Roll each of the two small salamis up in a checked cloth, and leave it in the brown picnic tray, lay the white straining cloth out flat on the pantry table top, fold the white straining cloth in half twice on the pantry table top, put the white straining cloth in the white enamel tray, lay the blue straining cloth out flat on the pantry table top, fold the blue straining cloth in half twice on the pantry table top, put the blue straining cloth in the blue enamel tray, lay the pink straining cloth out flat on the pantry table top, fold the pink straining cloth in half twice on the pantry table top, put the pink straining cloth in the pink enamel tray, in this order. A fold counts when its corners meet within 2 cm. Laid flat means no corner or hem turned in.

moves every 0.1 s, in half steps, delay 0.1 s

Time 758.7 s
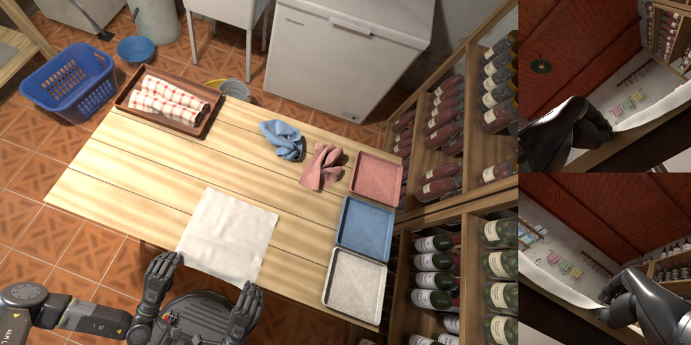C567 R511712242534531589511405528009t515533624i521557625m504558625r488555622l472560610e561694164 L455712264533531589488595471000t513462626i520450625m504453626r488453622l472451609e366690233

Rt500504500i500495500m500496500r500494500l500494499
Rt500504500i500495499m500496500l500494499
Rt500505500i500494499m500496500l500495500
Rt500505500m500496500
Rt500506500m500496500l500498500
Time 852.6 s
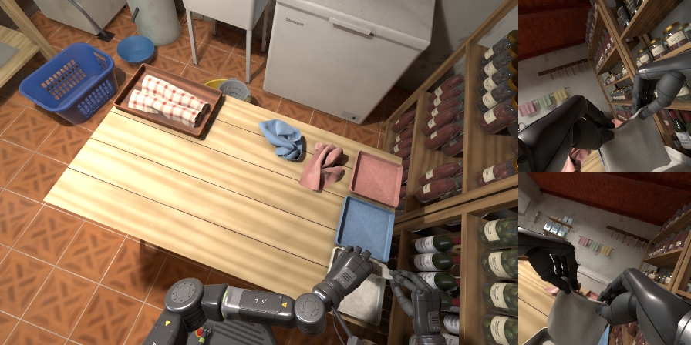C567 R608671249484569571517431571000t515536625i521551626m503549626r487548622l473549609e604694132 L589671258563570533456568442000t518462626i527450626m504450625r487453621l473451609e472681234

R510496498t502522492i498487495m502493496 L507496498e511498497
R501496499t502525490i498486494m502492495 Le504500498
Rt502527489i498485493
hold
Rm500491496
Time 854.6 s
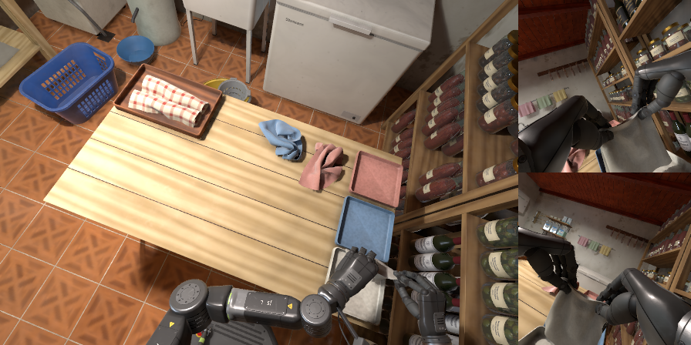C567 R610671249484569571517431571000t517537625i522551626m503548626r487548622l473549609e606693131 L592671258563570533456568442000t516462626i520448626m504451625r487453621l473451609e474680233

hold
hold
hold
hold
hold
hold
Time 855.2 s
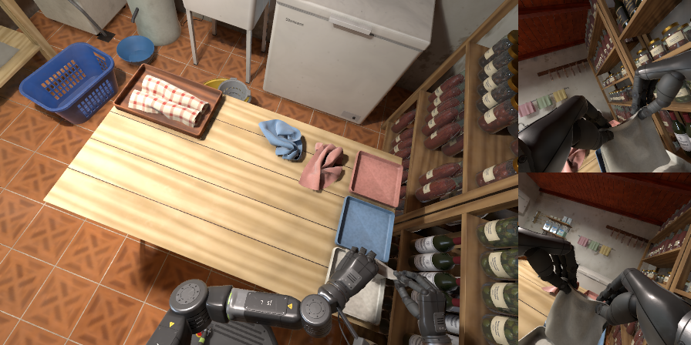C567 R610671249484569571517431571000t517537625i522551626m503548626r487548622l473549609e606693131 L592671258563570533456568442000t516462626i520448626m504451625r487453621l473451609e474680233

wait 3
R499504499500502500500 L497504503
R499512499500504500500 L499512504500504500500
R499520499500506500500 L500522506500506500500
R499524499500508500500 L500526506500508500500
R499528499500508500500 L499528504500508500500
R496528496500506500500t500522491i498485494m502493496 L497526500499506499500
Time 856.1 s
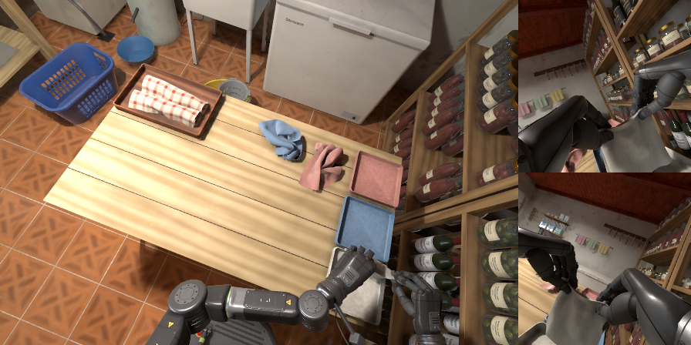C567 R611675249487569571520431570000t517537625i522551626m503548626r487548622l473549609e603695130 L592675259564570531454568443000t516462626i520448626m504451625r487453621l473451609e473681233

R495526493500504500500t500520493i498486495m502494497 L494526495499504499500
R495524487499502501500t500518494i497488495 L493526490e491512495
R494522486t498513496i495492497m501495498 L492526488499500501500t500479492i500515494m500504497
R494524483497500500500t499515495i496491497m500495497 L491524486t500481493i500513495m500504498
R492522482497498500500t499517494i497490496m500494497 L491522483497498500500t500479492i499514494
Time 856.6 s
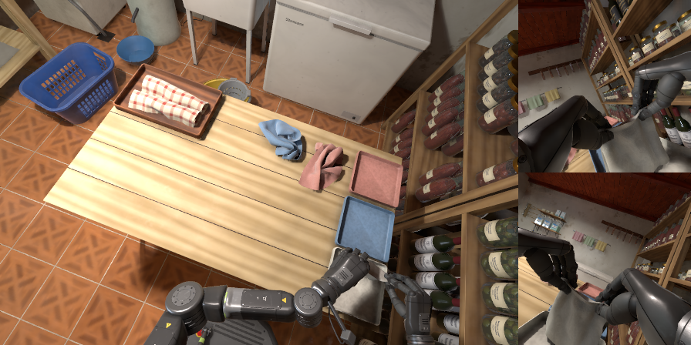C567 R610682247488569571523432570000t517536625i523550626m504549627r487548622l473549609e599699127 L592683258565570528452567444000t517462626i521448626m504451625r487453621l473451609e471684232

R492522482496498502500t500520493i497488495m501493496 L489522482496498502500t500477491i497516493m500505497
R492520482496498502500t501521492i497486494 L491520481t501475490i498518493m501506497
R492520482496498502500t501523491i497484494m501492496 L489520482497498503500t502474489i499519492
R495520482497498500500t501525490i498482493 L488522483m501506497
R495520482497496500500 L488522483496496502500
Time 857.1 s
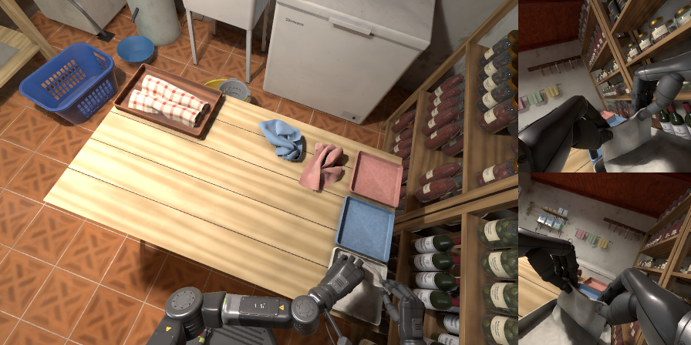C567 R608688243486571569523434572000t516537625i519553626m504548626r487548622l473549609e598698121 L590689253564572527452565442000t517461625i519446626m504450625r487453621l473451609e470688228

R492520482496496502500 L488520481
R491518481496498502500i495485493m502492495 L489520479496498502500t498480492i492512495m500505497
R489518479496498502500t499522491i493488495m502493496 L489520479496498502500t498486495i492509496m500503498
R489518479494498503500t499515495i495490496m501495497 L489518479494498503500t498486495e497508492
R492518479494498503500t500517494i498487495m500494497 L489518479494498503500t500484494i497513495m500504498e495506493
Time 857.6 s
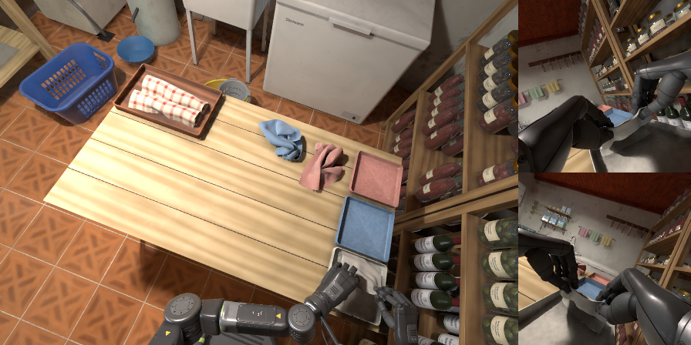C567 R606694238484573567522437574000t517538625i522552626m504548626r487548622l473549609e598697115 L588695248562574526452563438000t517460625i523447626m504450625r487453621l473451609e468692224

R494518480494498503500t500519492i499485494m500493496 L488518481494498503500t500482493i498515494
R494518480496498502500t500522491i498485494m501493496 L488520481494498503500t501480492i498516494m501505498
R492518479494500500500t501524490i498484493 L488518481494498503500t501477491i497517493m501506497
R491516478493500502500t501526489i498484493m502493495 L486516479494498503500t501475490i496518493
R489514476492498503500m501492496 L489514476494500503500t500474489m501507497
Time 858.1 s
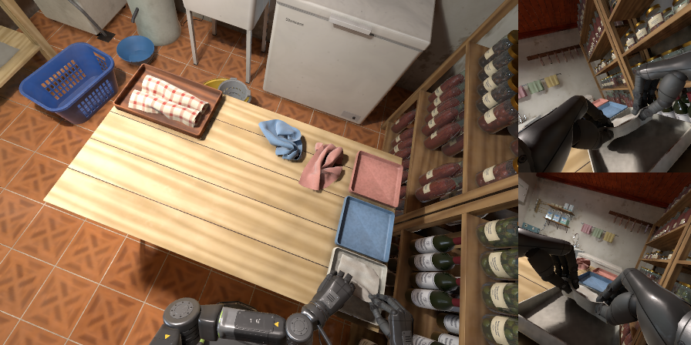C567 R605699233481575563522441577000t518537625i524550626m503548626r487548622l473549609e597696109 L586700243560576524452558435000t518460625i525448626m504450625r487453621l473451609e467695221

R491512478492498503500t499519493i494491496m501494497 L489512476493500505500t499481493i494514495m501505498
R492512479492498503500t498517494i493492497m500495497 L488512478492498503500t500483494i497514495m501504498
R492510485494498503500t498519493i494490496m501494497 L489510482493498502500t501480492i498515494
R494506489496498502500t500521492i496486494 L493506490496498502500t501478491i499516494m500505497
Rt501523491i497485494m501493496 L496502496t501476490i499518493m500506497
